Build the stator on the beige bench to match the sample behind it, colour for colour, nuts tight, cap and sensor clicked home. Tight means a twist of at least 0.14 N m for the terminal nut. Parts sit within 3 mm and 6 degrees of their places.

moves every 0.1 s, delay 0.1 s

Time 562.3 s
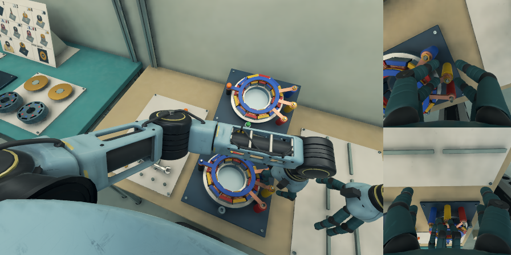C556 R598635276476597511462501408112t519434632i519566631m481566631r481434631e626552201 L569639293505600506569501428026t519521631i519479631m481479631r481521631e490583303

hold
Lt500495500i500505500m500505500r500495500
hold
L499499500t500495500i500505500m500505500r500495500
Lt500495500i500505500m500505500r500495500
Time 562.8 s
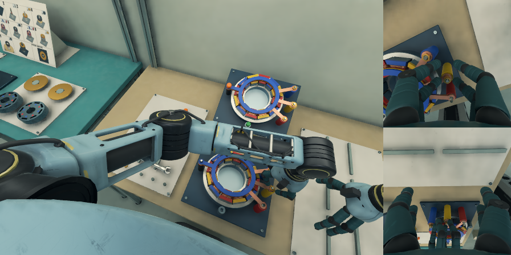C556 R598635276476597511462501408112t519434632i519566631m481566631r481434631e626552201 L569639293505600506569501428017t519516631i519483631m481483631r481517631e490583303

Lt500498500i500503500m500502500r500497500
Lt500497499i500506498m500506498r500494498
Lt500498500i500503500m500502500r500497500
Lt500497499i500504498m500505498r500495498
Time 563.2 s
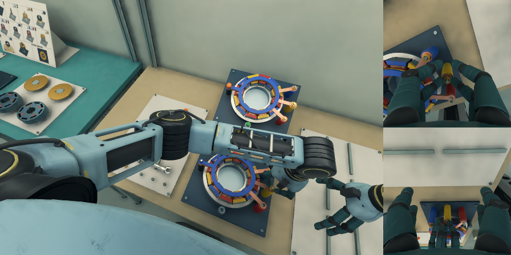C556 R598635276476597511462501408112t519434632i519566631m481566631r481434631e626552201 L569639293505600506569501428010t519513631i519487630m481487631r481514631e490583303

Lt500497499i500504498m500506498r500494498
Lt500497499i500505499m500507498r500493498
Li500504499
Li500502500m500506498r500494498
Lt500502501i500496502m500500501r500499500
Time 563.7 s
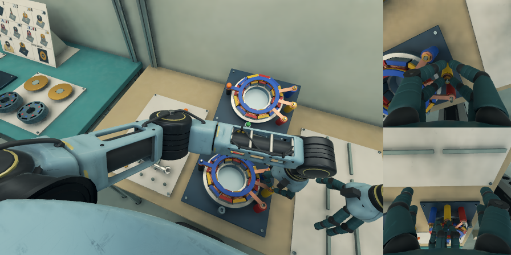C556 R598635276476597511462501408112t519434632i519566631m481566631r481434631e626552201 L569639293505600506569501428001t519509630i519493629m481488631r481513631e490583303

Li500495502
hold
hold
L499500499500505499500
L499500498500511499500m500502499r500498500
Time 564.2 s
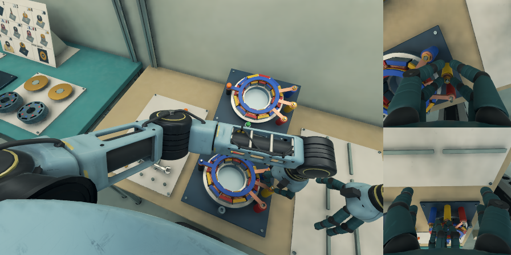C556 R598635276476597511462501408112t519434632i519566631m481566631r481434631e626552202 L569639293505600506569501428007t519511631i519488631m481487632r481513631e490583303

L500500497500517499500
L501500497500522500500r500497500
L501500496500525500500e503493503
L501500496500527500500m500502499r500496499
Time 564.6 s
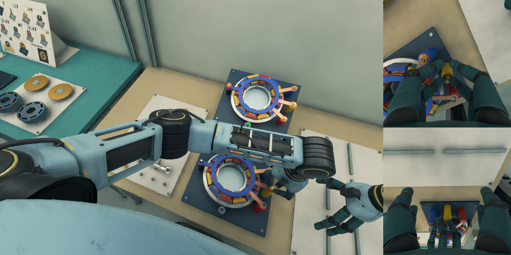C556 R598635276476597511462501408112t519434632i519566631m481566631r481434631e626552201 L569639292506600505555500416007t519511631i519488631m481487632r481514632e490582304

L500501496500527500500m500503499
L500501497500527500500
L500501496500527500500r500496498
L499501496500528500500m500503498
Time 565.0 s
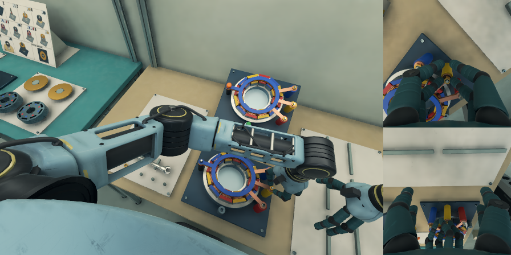C556 R598635276476597511462501408112t519434632i519566631m481566631r481434631e626552202 L570639291507600503529501404007t519511631i519488631m481487631r481513632e490581305

L499501496500528499500
L499501496500528499500m500504498
L499500495500527499500r500495498
L498500495500527500500m500504499
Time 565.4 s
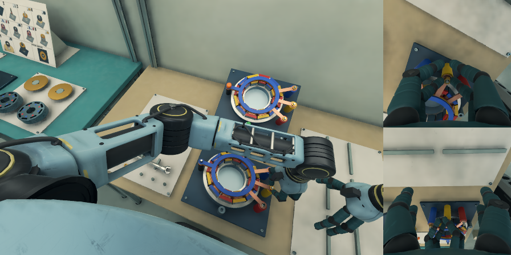C556 R598635276476597511462501408112t519434632i519566631m481566631r481434631e626552202 L570640290508600500499501400007t519511631i519488631m481487631r481513631e490580306

L498500495500527500500e502494502
L497500495500527500500r500494498
L497500496500527500500
L497500496500527500500m500505499
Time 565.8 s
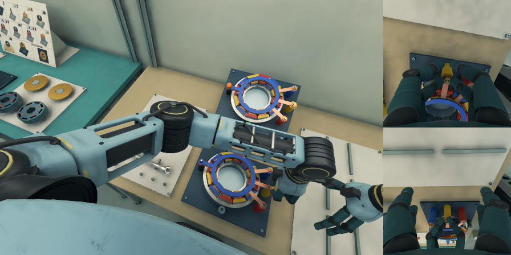C556 R598635276476597511462501408112t519434632i519566631m481566631r481434631e626552202 L570640288508600498470501405007t519511631i519488631m481487631r481513631e491578306

L497500496500528500500
L497500496500528500500
L497500496500527500500m500505499
L497500496499527500500
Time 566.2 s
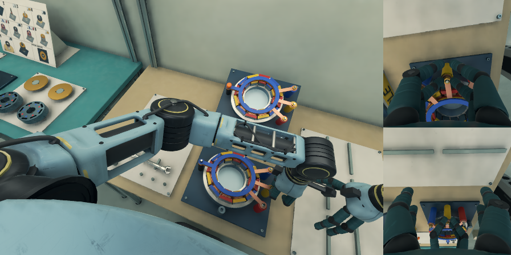C556 R598635276476597511462501408112t519434632i519566631m481566631r481434631e626552202 L570640287507600496443501418007t519511631i519488631m481487631r481513631e491578307

L496500496499527500500m500505499r500493498
L496500497500527500500
L495499497500528499500r500493499
L495499497500527499500e501494502
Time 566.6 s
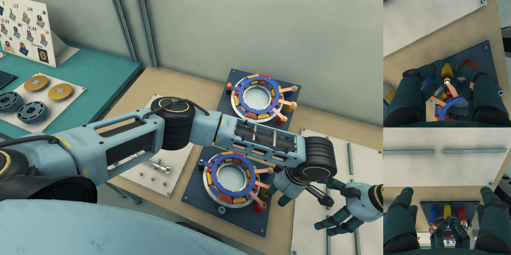C556 R598635276476597511462501408112t519434632i519566631m481566631r481434631e626552202 L569640286505600494422500437007t519511631i519488631m481487631r481513631e491577307

L495499498500527500500e501494502
L495499498500527500500m500506498e502494501
L495499498500528500500r500493497e502496501
L495499498500528500500e502496501
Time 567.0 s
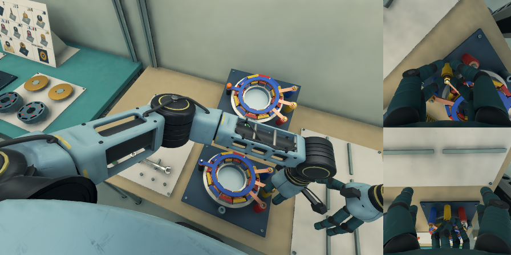C556 R598635276476597511462501408112t519434632i519566631m481566631r481434631e626552202 L568640285503600493407501463007t519511631i519488631m481487632r481513632e492575308

L495499499499527500500m500506498r500492497e502496501
L495500499499527500500
L495500500500527500500r500492497
L494500500500527500500m500506498
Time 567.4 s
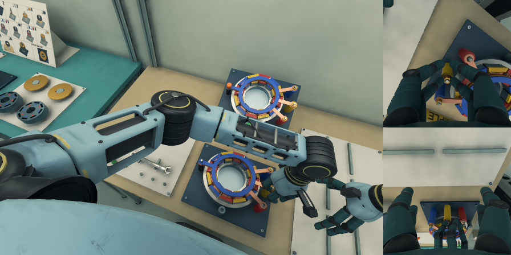C556 R598635276476597511462501408112t519434632i519566631m481566631r481434631e626552201 L566639285501600492400501492007t519511631i519488631m481487632r481513632e492574308

L495500500500528500500
L495500500500528500500r500492496
L495500501500527500500m500507497
L495500501500527500500
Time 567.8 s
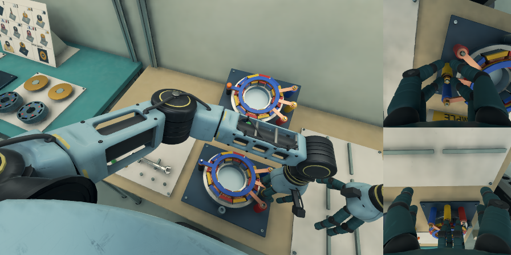C556 R598635276476597511462501408112t519434632i519566631m481566631r481434631e626552202 L565639285499600492402501522007t519511631i519488631m481488632r481513631e492573308

L495499501500527500500
L495499502500527500500
L495499502500528500500
L495500502500527500500
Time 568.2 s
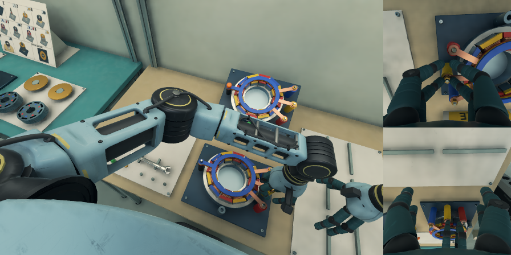C556 R598635276476597511462501408112t519434632i519566631m481566631r481434631e626552202 L564639285497600492411501546007t519511631i519488631m481488631r481513631e492573309

L495500502500527500500r500492497
L495500502500527500500r500492497e503493500
L496500503500527500500
L496500503500528500500
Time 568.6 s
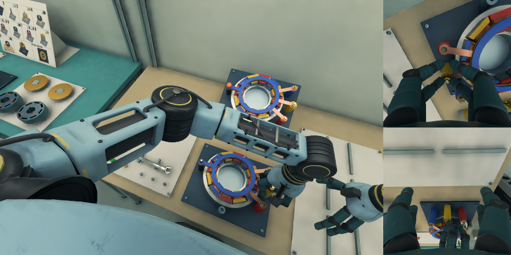C556 R598635276476597511462501408112t519434632i519566631m481566631r481434631e626552202 L562639286495600494431501572007t519511631i519488631m481488631r481512631e492571309

L496500504500528500500
L496500504500527500500
L497501504500527500500m500507497
L497501503500527500500r500492498
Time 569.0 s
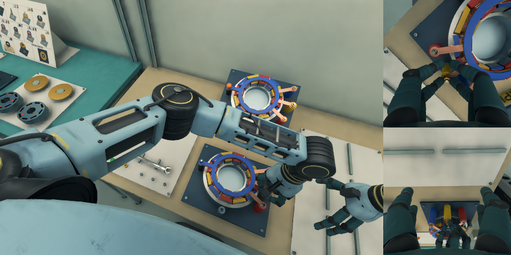C556 R598635276476597511462501408112t519434632i519566631m481566631r481434631e626553202 L561640287493600495455501589007t519511631i519488631m481487631r481512631e493570309

L497501503500527500500r500493498
L498501503500527500500m500508497
L498501504500527500500
L498501504501527500500r500493498
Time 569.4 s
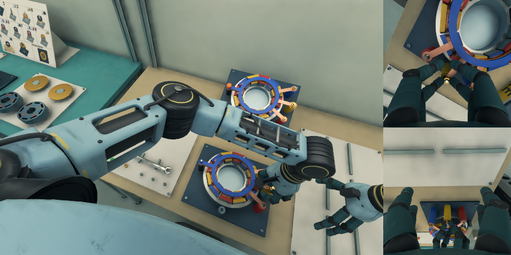C556 R598635276476597511462501408112t519434632i519566631m481566631r481434631e626553202 L561640288492600498483501599007t519511631i519488631m481487631r481512631e493569309

L498501504501527500500
L499501504500528500500m500509497
L499501504500528500500
L499501503500527500500e503494500
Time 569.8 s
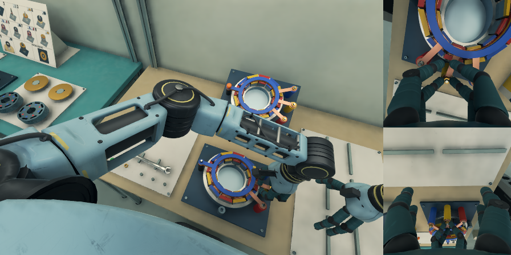C556 R598635276476597511462501408112t519434632i519566631m481566631r481434631e626553202 L561640290492600500513501599007t519511631i519488631m481487631r481512631e493569309

L499501503500527500500
L499501503500527500500
L500501503500527500500m500509497
L500501503500527500500
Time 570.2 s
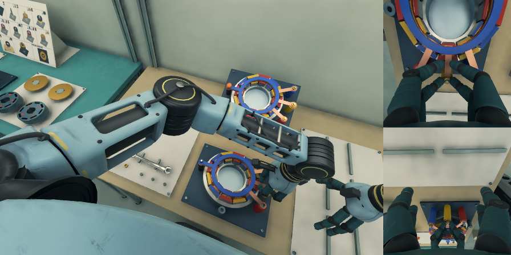C556 R598635276476597511462501408112t519434632i519566631m481566631r481434631e626552202 L561640291492600502541501591007t519511631i519488631m481488631r481512631e494567310

L501501502500527500500m500509497
L501501502501527500500
L501501502501527500500
L501500502500528500500
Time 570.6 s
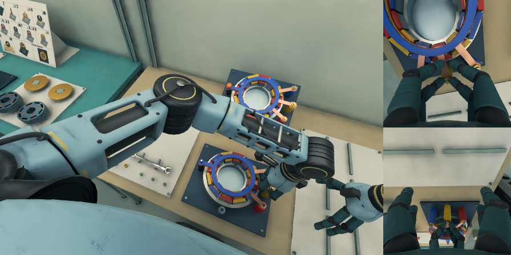C556 R598635276476597511462501408112t519434632i519566631m481566631r481434631e626552202 L562640292494600505566501576007t519511631i519488631m481488631r481512631e494566310

L502500502500528500500
L502499502500528500500
L502499502500527500500
L502498502500526500500r500492496
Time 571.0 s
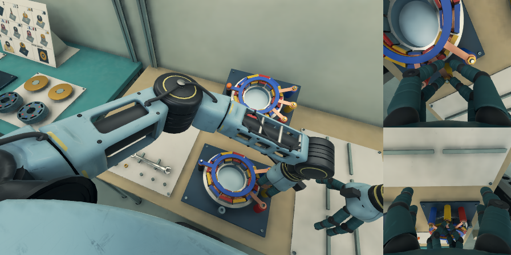C556 R598635276476597511462501408112t519434632i519566631m481566631r481434631e626552201 L563640293495600506585501553007t519511631i519488631m481488631r481512632e494565310

L502499501500522500500
L501499501501517500500
hold
hold
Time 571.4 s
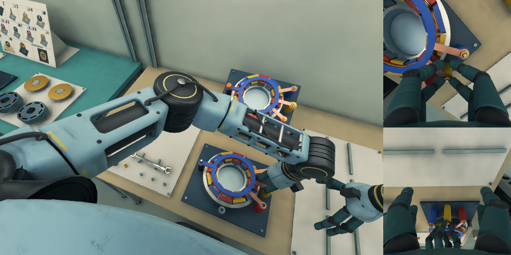C556 R598635276476597511462501408112t519434632i519566631m481566631r481434631e626552201 L564639294496600507595501532007t519511631i519488631m481488631r481511631e494565310

L499500500500502500500
L499500500r500495498
Lm500506498
Lm500503499r500499500
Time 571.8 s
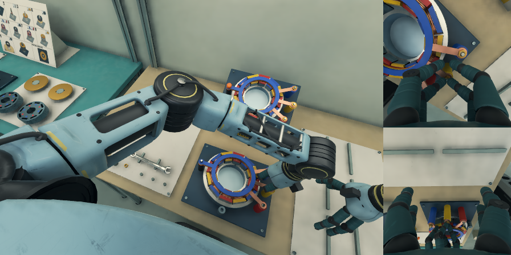C556 R598635276476597511462501408112t519434632i519566631m481566631r481434631e626553202 L564639294497600507596501529007t519511631i519488631m481493629r481508629e494564310

Lt500507500i500494500m500494500r500506501
L499500500500497499500t500510500i500491500m500489501r500512502
L498499499500494499500m500486501r500514502e501497500
L498498499m500486502r500513502
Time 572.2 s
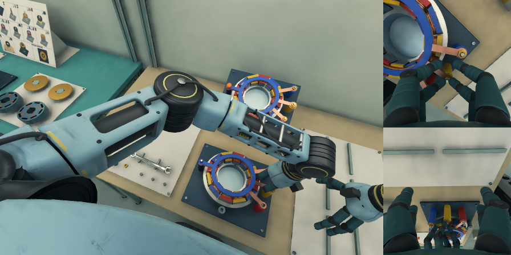C556 R598635276476597511462501408112t519434632i519566631m481566631r481434631e626552202 L564639294497600507595501531022t519520631i519481631m481486629r481516630e494564310

Lm500492501r500506501
Lm500497501
L498499499
Lr500499500
hold
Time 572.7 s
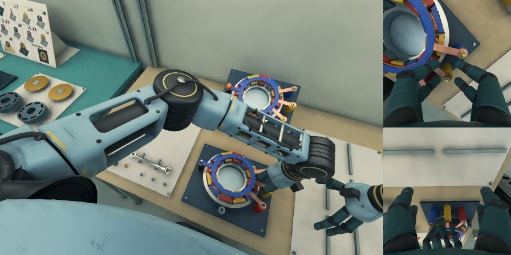C556 R598636276476597511462501408112t519434632i519566631m481566631r481434631e626553202 L564639294497600507594500533026t519521631i519479631m481478631r481521631e494564310

L498499499500499500500
L498498499500495500500
L497497498500490500500
L496496498500481500500
L495496497500472500500
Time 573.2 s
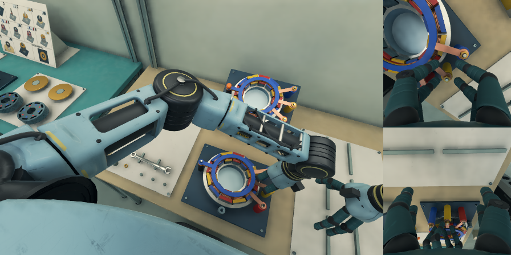C556 R598636276476597511462501408112t519434632i519566631m481566631r481434631e626553202 L563638294496600507591501542026t519521631i519479631m481478631r481521631e494564310

L494496496500461500500
L493498494500451500500
L493499492500441500500e501505498
L493499491500434501500e501506498
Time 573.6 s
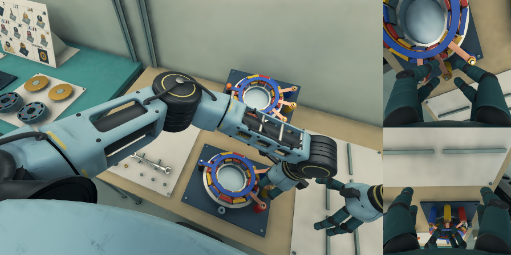C556 R598636276476597511462501408112t519434632i519566631m481566631r481434631e626553202 L562638292494600504562500579026t519521631i519479631m481478631r481521631e493565310

L495499489500429501500e501507498
L497499489500427501500e500509497
L499500489500426500500e499510497
L501500489500426500500e498510497
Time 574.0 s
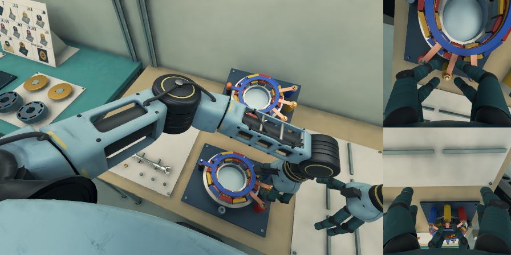C556 R598635276476597511462501408112t519434632i519566631m481566631r481434631e626552201 L561637288492600498489501599026t519521631i519479631m481478631r481521631e493567310

L503501490500426500500e498510497
L505500491500426500500e499510497
L507500492500426500500e499510497
L509500494500426500500e499510497
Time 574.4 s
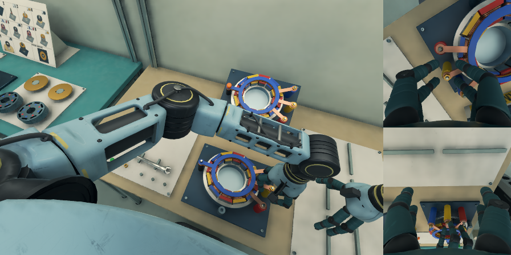C556 R598635276476597511462501408112t519434632i519566631m481566631r481434631e626552201 L563638286495600494421500562026t519521631i519479631m481478631r481521631e493570309

L509500496500426500500e498509497
L509500498500426499500
L509499500500426499500
L508500502500426499500
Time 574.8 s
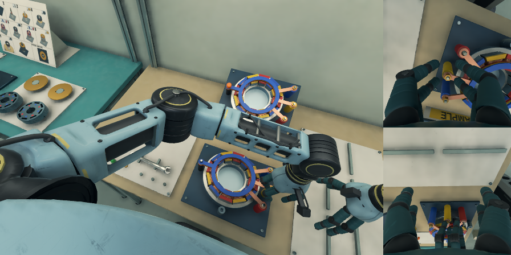C556 R598635276476597511462501408112t519434632i519566631m481566631r481434631e626553201 L566638285501600492400500497026t519521631i519479631m481478631r481521631e492572308

L508500504500426500500
L507500505500426500500e499508497
L506500507500426500500e499506497
L504500508500426499500e499506497
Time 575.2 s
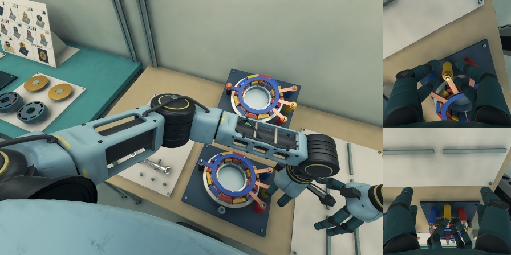C556 R598635276476597511462501408112t519434632i519566631m481566631r481434631e626552201 L570638287506600495440500420026t519521631i519479631m481478631r481521631e491576307

L501500510501426499500e498508497
L499500510501426499500e499509496
L498500510501430500500
L497501509500435500500
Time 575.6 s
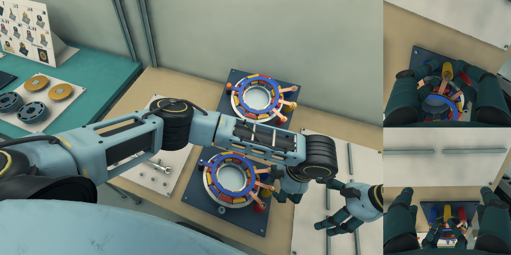C556 R598635276476597511462501408112t519434632i519566631m481566631r481434631e626552201 L570638290507600502514501401026t519521631i519479631m481478631r481521631e491579306

L496502507500445500500
L496504505500454499500
L496504504501465500500
L496503502501475500500
